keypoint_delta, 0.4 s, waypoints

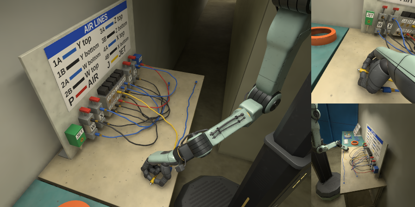R -12 764 398, -23 90 -37, -81 3 59, 0, tips 22 42 128, 26 68 130, 8 52 85, -13 48 76. Base. Camera 762, 0 66 76, 100 0 0

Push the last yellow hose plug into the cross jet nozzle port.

R501498500t502509496i500491496m500500493r500501495 B500500500
